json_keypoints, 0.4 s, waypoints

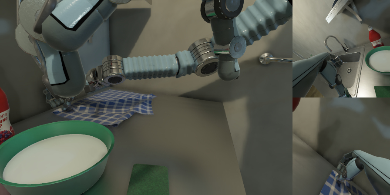R 581 -607 941, 19 -18 -97, 71 -66 26, 20, tips 16 71 127, 26 107 128, 7 108 128, -11 108 123, -28 111 107. L 492 -83 1143, 0 0 -100, -100 0 0, 108, tips 16 -23 126, 25 -155 127, 7 -155 127, -11 -156 122, -28 -156 103. Camera 559 24 1157, -42 -86 -30, -90 43 5
{"right": {"points": [558.4, -585.4, 1057.5, 566.9, -593.4, 936.4, 594.8, -619.6, 946.6], "thumb": [16.3, 71.3, 126.9], "index": [25.9, 106.6, 127.7], "middle": [6.6, 108.3, 127.6], "ring": [-11.2, 107.5, 123.3], "little": [-28.2, 111.1, 107.1]}, "left": {"points": [491.7, -83.1, 1262.6, 427.6, -83.0, 1142.7, 555.6, -83.0, 1142.6], "thumb": [16.1, -22.9, 126.4], "index": [24.9, -155.2, 127.3], "middle": [6.5, -155.1, 127.3], "ring": [-11.4, -155.8, 122.5], "little": [-28.0, -155.7, 103.1]}}

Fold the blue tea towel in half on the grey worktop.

{"right": {"points": [560.4, -587.4, 1065.2, 563.6, -590.3, 942.2, 602.1, -626.5, 956.2], "thumb": [16.3, 63.1, 127.2], "index": [25.1, 114.9, 127.6], "middle": [6.0, 114.8, 127.4], "ring": [-11.2, 115.7, 122.5], "little": [-27.5, 117.2, 106.3]}, "left": {"points": [491.6, -83.0, 1262.7, 427.5, -83.0, 1142.7, 555.5, -83.0, 1142.7]}}
